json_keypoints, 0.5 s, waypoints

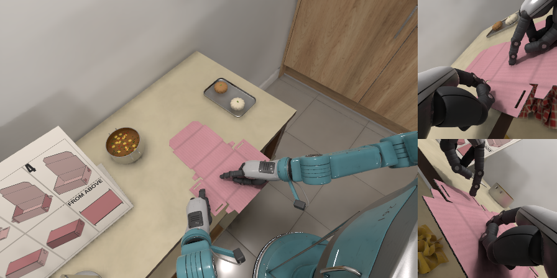R 423 -9 805, 33 17 -93, 82 43 37, 0, tips 32 78 94, 29 111 121, 5 40 64. L 440 148 827, 14 -19 -97, -80 55 -22, 0, tips 32 -78 94, 29 -105 123, 5 -40 64. Base. Camera 291 232 1511, 38 -34 -86, -74 -67 -5
{"right": {"points": [383.2, -29.2, 916.5, 414.7, -12.9, 801.4, 431.2, -4.3, 808.9], "thumb": [32.4, 78.4, 94.2], "index": [28.9, 111.2, 121.2], "middle": [5.4, 40.3, 63.7]}, "left": {"points": [423.5, 171.1, 943.8, 432.4, 153.9, 825.0, 448.4, 142.9, 829.4], "thumb": [32.4, -78.3, 94.2], "index": [28.8, -104.7, 123.5], "middle": [5.2, -39.9, 63.7]}, "base": [0.0, 0.0, 0.000]}

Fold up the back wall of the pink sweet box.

{"right": {"points": [383.7, -29.3, 914.2, 414.0, -13.9, 798.7, 430.5, -5.3, 805.9], "thumb": [32.3, 78.2, 94.4], "index": [28.1, 102.6, 123.1], "middle": [5.4, 40.3, 63.6]}, "left": {"points": [495.1, 205.7, 947.2, 469.3, 164.7, 837.0, 485.4, 153.2, 839.3], "thumb": [32.3, -78.5, 94.0], "index": [28.6, -109.6, 121.2], "middle": [5.1, -39.8, 63.4]}, "base": [0.1, 0.2, 0.000]}
